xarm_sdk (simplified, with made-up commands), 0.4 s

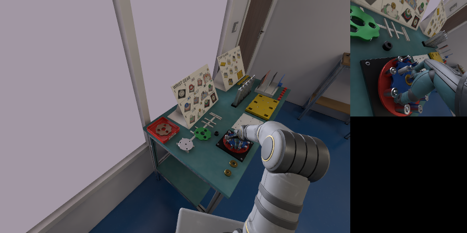R 556 -63 840, -4 -8 -100, 100 -8 -4, 58, tips 12 1 104, 18 35 54, 2 109 101. Base. Camera 21 175 1481, 72 15 -68, 20 -98 0
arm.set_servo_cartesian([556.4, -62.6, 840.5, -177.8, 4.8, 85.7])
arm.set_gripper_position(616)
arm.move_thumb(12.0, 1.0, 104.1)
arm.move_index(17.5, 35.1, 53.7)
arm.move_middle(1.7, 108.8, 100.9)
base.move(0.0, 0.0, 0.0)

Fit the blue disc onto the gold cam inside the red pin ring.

arm.set_servo_cartesian([556.5, -62.7, 841.1, -177.8, 4.8, 85.7])
arm.set_gripper_position(713)
arm.move_thumb(18.2, -4.5, 105.3)
arm.move_index(17.5, 35.2, 53.6)
arm.move_middle(1.7, 119.6, 93.9)
